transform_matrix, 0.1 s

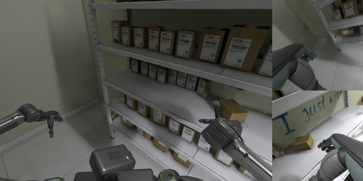R 232 -488 1036, 80 -4 -60, -11 -99 -9, 114, tips 18 -13 147, 25 124 148, 5 125 149, -15 125 145, -33 123 122. L 442 407 843, 0 0 -100, -100 0 0, 114, tips 18 13 147, 25 -124 148, 5 -124 149, -15 -125 145, -33 -123 122. Camera -238 -99 1515, 85 -2 -52, -4 -100 -2
right matrix: 0.586 -0.114 0.802 0.232 -0.138 -0.990 -0.040 -0.488 0.798 -0.088 -0.596 1.036; gripper: 0.114; thumb: 0.018 -0.013 0.147; index: 0.025 0.124 0.148; middle: 0.005 0.125 0.149; ring: -0.015 0.125 0.145; little: -0.033 0.123 0.122
left matrix: 0.001 -1.000 0.001 0.442 -1.000 -0.001 0.002 0.407 -0.002 -0.001 -1.000 0.843; gripper: 0.114; thumb: 0.018 0.013 0.147; index: 0.025 -0.124 0.148; middle: 0.005 -0.124 0.149; ring: -0.015 -0.125 0.145; little: -0.033 -0.123 0.122

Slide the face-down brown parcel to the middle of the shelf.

right matrix: 0.586 -0.114 0.802 0.232 -0.138 -0.990 -0.040 -0.488 0.798 -0.088 -0.596 1.011
left matrix: 0.001 -1.000 0.001 0.442 -1.000 -0.001 0.002 0.407 -0.002 -0.001 -1.000 0.817
